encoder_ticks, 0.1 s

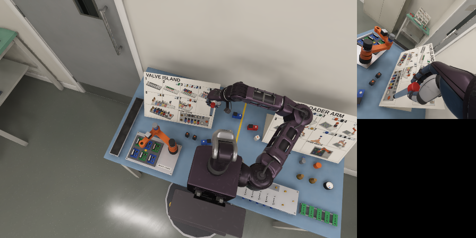R joints 92 28 -77 119 88 -67 19, 386 68 1109, -1 -2 -100, 26 97 -2, 17, tips 13 22 104, 20 51 105, 5 52 105, -8 34 48, -18 34 44. Torso joints 704. Base. Camera -140 56 2076, 39 14 -91, 28 -96 -3
3099,2365,1173,3405,3047,1285,2261,17,13,22,104,20,51,105,5,52,105,-8,34,48,-18,34,44,704,0,0,2048

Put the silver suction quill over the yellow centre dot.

3115,2332,1179,3377,3056,1276,2271,3,14,32,102,19,46,104,5,47,103,-8,34,48,-18,34,44,704,0,0,2048
